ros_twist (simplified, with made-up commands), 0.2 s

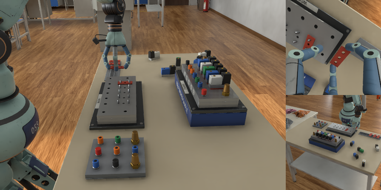R 355 260 909, -1 -21 -98, 6 98 -21, 63, tips 0 -36 146, 36 19 146, -36 19 146. Base. Camera 381 -812 1294, 7 89 -44, 100 -9 -2

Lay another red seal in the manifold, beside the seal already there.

twist: {linear: {x: 0.046, y: -0.239, z: -0.001}, angular: {x: 0.00, y: 0.02, z: -0.04}}
gripper: {position: 0.048}
thumb: {thumb_x: 0.000, thumb_y: 0.000, thumb_z: 0.000}
index: {index_x: 0.000, index_y: 0.000, index_z: 0.000}
middle: {middle_x: 0.000, middle_y: 0.000, middle_z: 0.000}
cmd_vel: {linear: {x: 0.000, y: 0.000}, angular: {z: 0.00}}
